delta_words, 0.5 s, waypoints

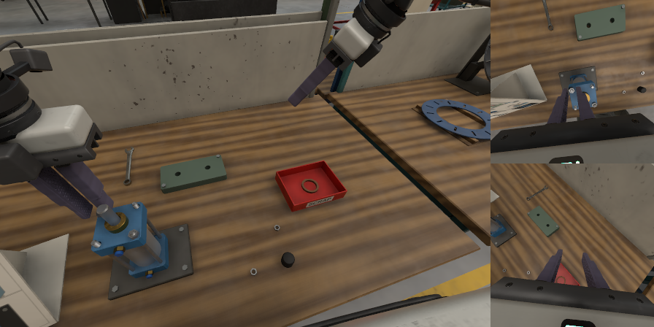R 126 234 426, -42 87 27, 55 0 83, 50. L -243 290 168, 0 100 0, 97 0 25, 21. Base. Camera 493, 0 74 67, 100 0 0

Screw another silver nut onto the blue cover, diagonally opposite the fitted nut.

R right 0 L right 1 down 7 away 1 ccw 62 B500500500
